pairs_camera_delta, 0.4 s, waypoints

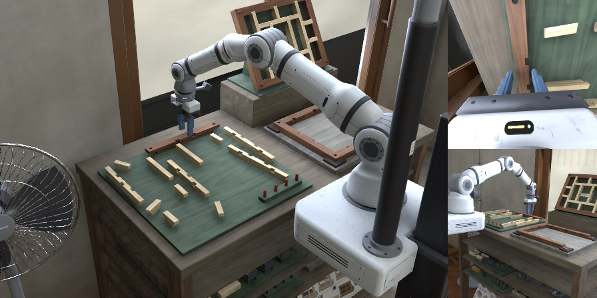R -132 -69 1830, -1 84 54, 63 43 -65, 40. Camera 996, 1 -84 -54

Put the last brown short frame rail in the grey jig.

position x=+1 y=+25 z=+15 rotation rx=+0.3 ry=-0.4 rz=-0.3
